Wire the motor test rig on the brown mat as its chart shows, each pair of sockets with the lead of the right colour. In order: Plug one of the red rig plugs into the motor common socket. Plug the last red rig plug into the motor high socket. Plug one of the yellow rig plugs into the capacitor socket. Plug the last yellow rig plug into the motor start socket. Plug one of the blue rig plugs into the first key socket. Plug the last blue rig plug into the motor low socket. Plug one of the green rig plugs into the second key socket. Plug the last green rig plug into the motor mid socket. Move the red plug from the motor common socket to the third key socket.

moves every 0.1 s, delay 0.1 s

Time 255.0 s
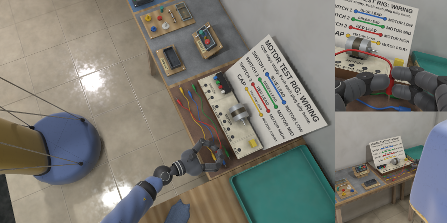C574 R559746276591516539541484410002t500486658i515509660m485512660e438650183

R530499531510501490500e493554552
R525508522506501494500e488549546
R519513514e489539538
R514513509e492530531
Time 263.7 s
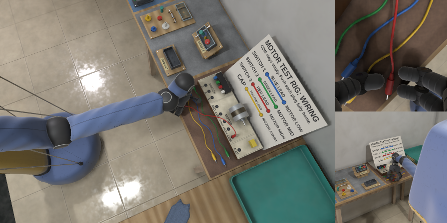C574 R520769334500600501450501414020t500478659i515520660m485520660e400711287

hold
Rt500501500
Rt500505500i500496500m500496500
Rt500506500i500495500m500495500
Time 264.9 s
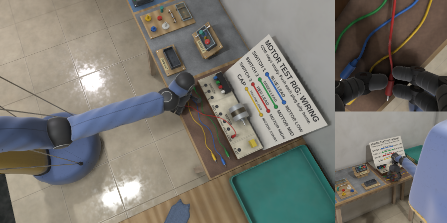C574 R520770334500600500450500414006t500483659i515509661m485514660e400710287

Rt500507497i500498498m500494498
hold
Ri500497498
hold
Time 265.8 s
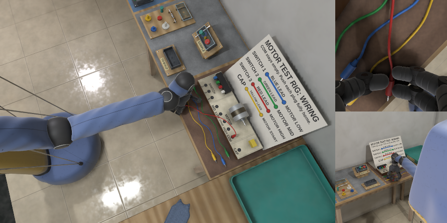C574 R520770334500600500450500414004t500485659i515510660m485512660e400710287

R499489500e501500500
R498488500
R497486499
R498483499e501499499
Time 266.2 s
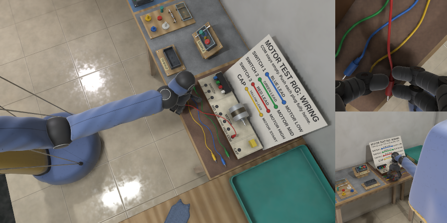C574 R520766334500600500450500414004t500485659i515510660m485512660e399711288

R498488499e502499498
Re503499499
hold
hold
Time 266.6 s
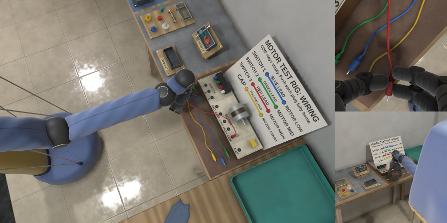C574 R520762334500600500450500414004t500485659i515510660m485512660e399711287

R501493495504501496500
R503488487509503490500t500509495i500494496m500492496
R506481477513505481500t500513492i500490494m500488494
R509477469514505473500t500514491i500488493m500487493
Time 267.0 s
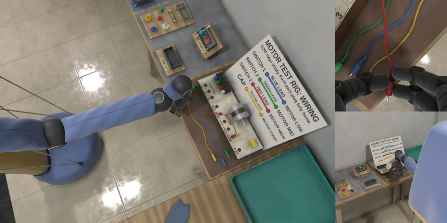C574 R522758329515598511448517417002t500486658i515510660m485511660e389716285

R517477465510501466500e449524458
R525481467503495461500t500514492e460520434
R532485473496489461500e476512429
R537490478491485463500t500514491e491503429
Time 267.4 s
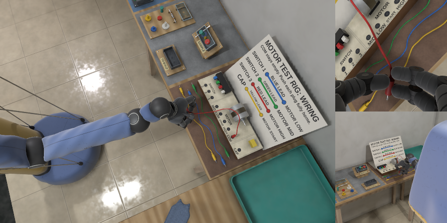C574 R533749315559578519470544415001t500487658i515509659m485512660e373724263

R539492481487485463500
R539494481484486463500
R538494482481488464500
R538494482480491464500
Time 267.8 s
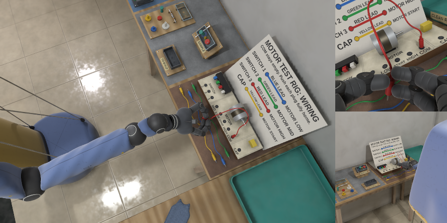C574 R552746307587545520508527404001t500487658i515509659m485512660e376721238

R537495483479495466500
R535497484479498469500
R531503490484500477500e530491507
R527511496491501486500e529491514
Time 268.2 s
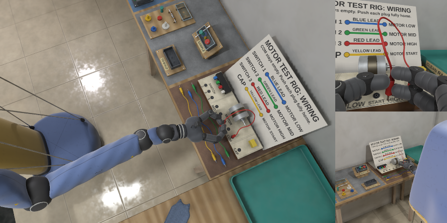C574 R566744300598514517517496402001t500487658i515509659m485512660e384718234

R521513500496501494500t500513492i500490495m500488494
R515511502i500489494
R507505502i500490494
Rt500512493i500491495
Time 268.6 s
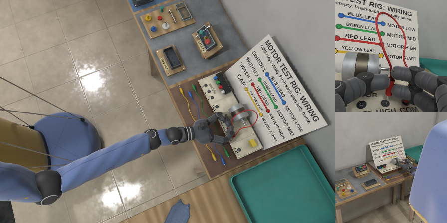C574 R574750300599507515516489402001t500487658i515509660m485512660e393715239

R499498500t500511494i500492496m500490495
hold
hold
R499499501
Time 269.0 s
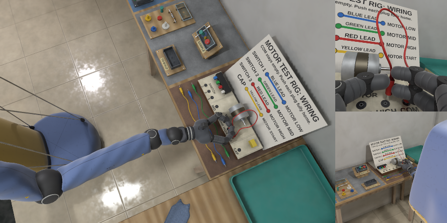C574 R575750300599507515516489402001t500487659i515509660m485512660e394715240

hold
R499499501
hold
hold
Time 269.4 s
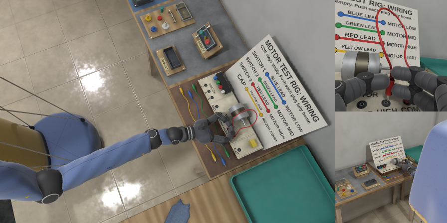C574 R575750300599507515516489402001t500486659i515509660m485512660e394715240

hold
R497498501501500497500
R496499501502500494500
R496501501502500494500t500512493i500491495m500489495
R497502500t500511493
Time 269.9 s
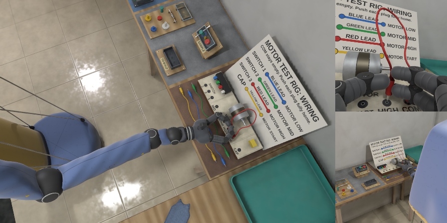C574 R574750300599503515516490402001t500486659i515509660m485512660e394715242

R498503500
R499503501
R499501501
hold
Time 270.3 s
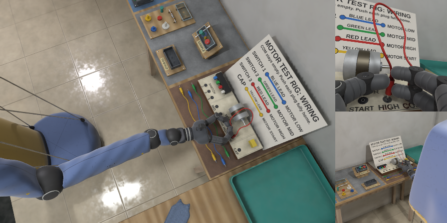C574 R574752300599500515515491402001t500486659i515509660m485511661e394716244

hold
hold
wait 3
R499501500
R499504500
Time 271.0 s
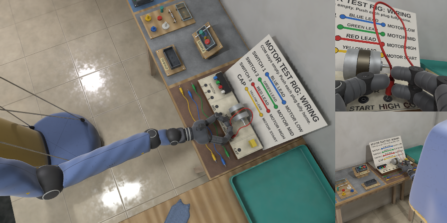C574 R574752300599500515515491402001t500486659i515509660m485511661e394716244

R498506501t500512492m500489494
R498507501t500514492i500490494m500488494
R498508500t500515490i500488493m500486492
R498509500
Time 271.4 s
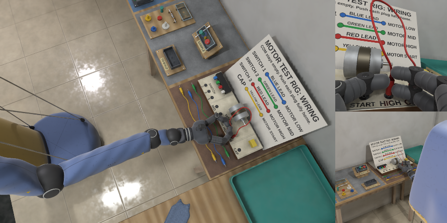C574 R574754300599500515515491402001t500487659i515509660m485512661e394715245

Rt500516490
R498505500
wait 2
R498503499t500513491i500490493m500487493
R498501499t500505495i500498496m500496496
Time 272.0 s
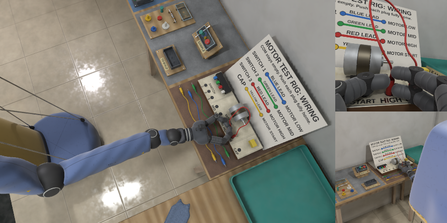C574 R574755300599500515515491402001t500487659i515509660m485512661e395715246

R498500500t500495498i500508499m500505498
R498498500t500492500i500511500m500508500
R495497500t500491501i500511501m500509501
R491495498t500495501i500506501m500508501
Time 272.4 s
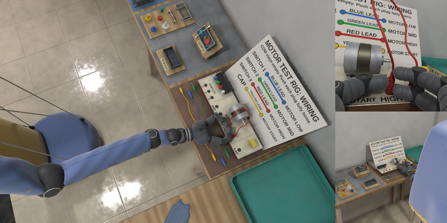C574 R574756300599501515515491402013t500481658i515517660m485517660e394716245

R482495496499500500500i500502500m500503500
R475492493497499502500m500500499e483503474
R470488485489496509500m500498500e480498448
R467481477481493516500e476495438
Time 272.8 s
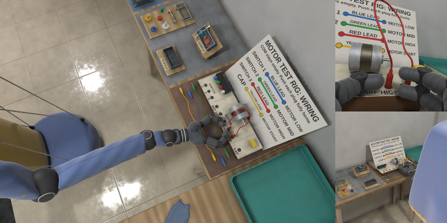C574 R566754298599505516516488402021t500478659i515520660m485521660e385717233

R465478473476490520500e472495444
R465479472473487521500e481491449
R471482474470483520500e505478443
R481488477467480518500e529464440
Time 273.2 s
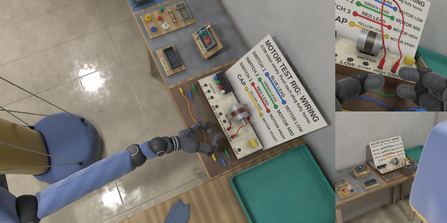C574 R551747287589539523538462415020t500478659i515520660m485520660e378713209

R493496480466477515500
R503503483466474513500
R508505486467471512500
R510505487469469512500
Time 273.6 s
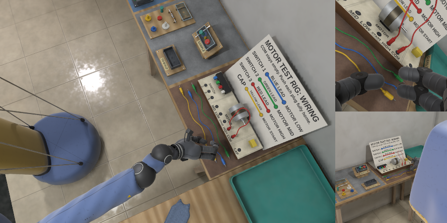C574 R548747280573564523566442452020t500478659i515521660m485520660e391700195

R510506487472469512500
R510506487474468512500
R509508488477470513500
R508512490480473514500
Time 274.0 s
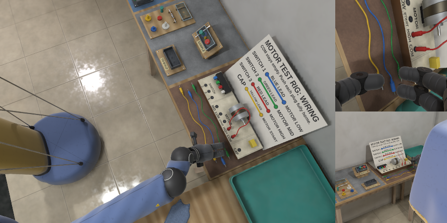C574 R551752274552583520583445512020t500478659i515521660m485520660e414685193

R507517492483476516500e549482544
R505520496488485515500e539490548
R502520501493493513500
R499511501496498507500
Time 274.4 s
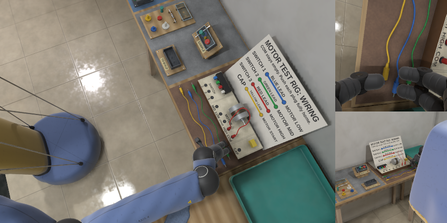C574 R554760270529595513581469549020t500478659i515521660m485520660e432677206

R499501500498500503500
R498498500
hold
hold
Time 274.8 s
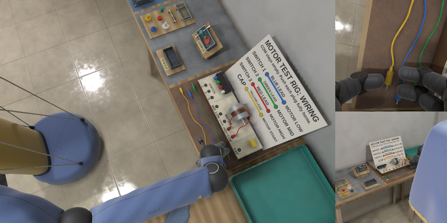C574 R554763270522597510582476552020t500478659i515521660m485520660e436675212

hold
hold
hold
hold
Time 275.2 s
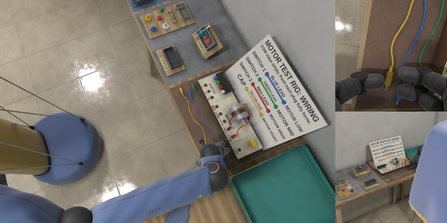C574 R554763271522597510582476552020t500478659i515521660m485520660e437675212

R500502501498501505500
R501506501496502509500
R501507503496501509500
R499508502496501506500
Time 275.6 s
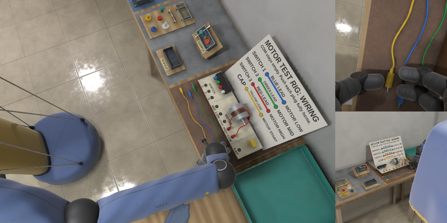C574 R555766271513599506585486551020t500478659i515521660m485520660e443672221

R499507501498501503500
R498506501499500501500
hold
hold
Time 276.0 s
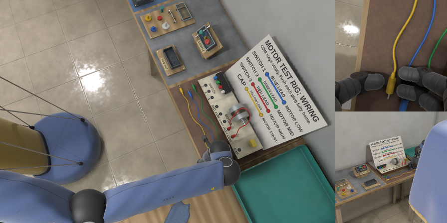C574 R555769271510599504585490551020t500478658i515521660m485520660e445671224

hold
R498499501t500504500i500496500m500496500
Ri500495500m500495500
Rt500504500i500495500m500495500
R499499500t500503500i500495500m500495500
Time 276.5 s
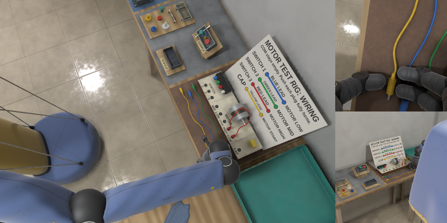C574 R555769271510599504585490551013t500481658i515517660m485516660e445671224

Rt500503501i500495500m500495500
Rt500503501i500495500m500495500
Rt500504500i500495500m500495500
Rt500499500i500495500m500500499
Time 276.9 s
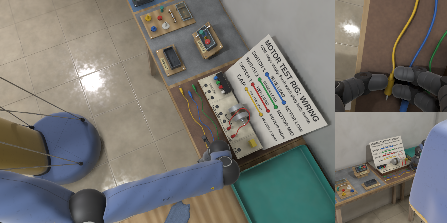C574 R555769271510599504585490551006t500484659i515513660m485512661e445671224

Ri500494499
Ri500494499m500501499
Rt500503499i500499498m500497499
Rt500504499i500499498m500495499
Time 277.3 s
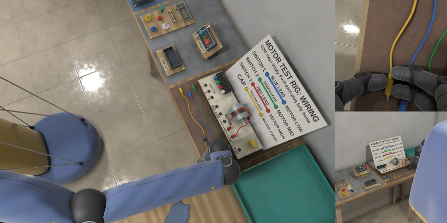C574 R555769271510599504585489551005t500483658i515508661m485512660e445671224

hold
hold
hold
hold
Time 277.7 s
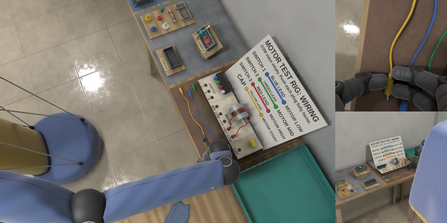C574 R555769271510599504585489551004t500484659i515510660m485511660e445671224

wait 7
R498496501
R498492501
R498489500
R498487500t500504498i500497499
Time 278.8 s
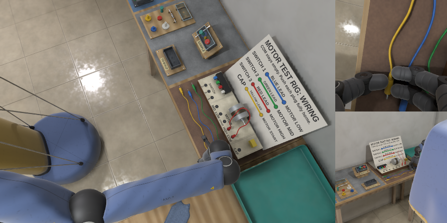C574 R555768271510599504585489551004t500484659i515510660m485510660e445671223

R497485499t500505498m500496498
R497484499i500496498
R497488499t500506497m500495498
hold
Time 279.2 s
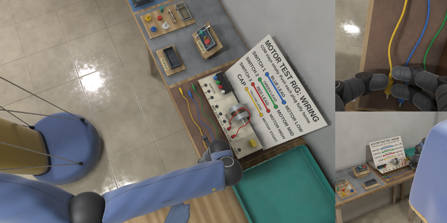C574 R554762270510599504585489551003t500484659i515509660m485510661e445670222

Ri500496498
hold
hold
R498498501
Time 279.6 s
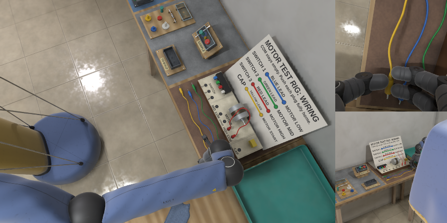C574 R554762270510599504585489551003t500485659i515509660m485510661e445670222

R497498501
hold
hold
hold
R497495498503506497500t500509495i500493496m500492496
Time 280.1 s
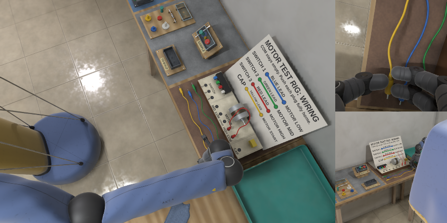C574 R554762270510599504585489551003t500485659i515509660m485510661e445670222

R494492494506513492500t500511494i500491496m500490495
R492488488510522487500i500491495e465513447
R491485485515528484500t500512493i500491495m500489494e460502428
R490484484520530483500t500513493i500491495e457491419
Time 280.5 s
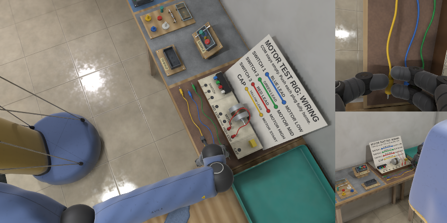C574 R552760268521597508592477533002t500485659i515508660m485510661e436675209

R489486486524530482500t500513492m500488493e455484420
R490488489524526484500i500490494e458483433
R491491491523520486500t500514491m500487493e459494452
R492493491522517487500
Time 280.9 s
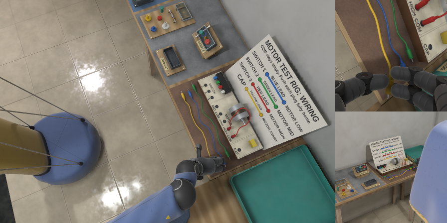C574 R549754262552583521585452478002t500485659i515508660m485511661e414669175

R492495490522516487500
R493495489524515487500t500515490i500489493m500486492
R493495489525515487500
R493494488530516486500
